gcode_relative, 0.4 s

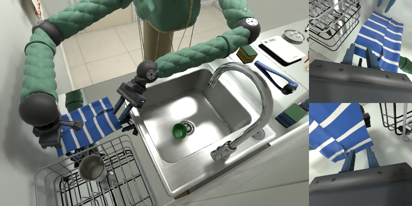R 674 -841 223, -5 -19 -98, 98 -21 -1, 30. L 663 -611 226, 28 -76 -59, -94 -35 0, 31. Camera 1008 -645 806, -48 28 -83, 44 90 4

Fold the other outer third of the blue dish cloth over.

T1 G91 G1 X18.8 Y-0.6 Z0.5 A-2.3 B0.4 C-2.9 S30.2
T2 G91 G1 X15.2 Y7.2 Z0.6 A0.1 B-0.4 C3.9 S30.5
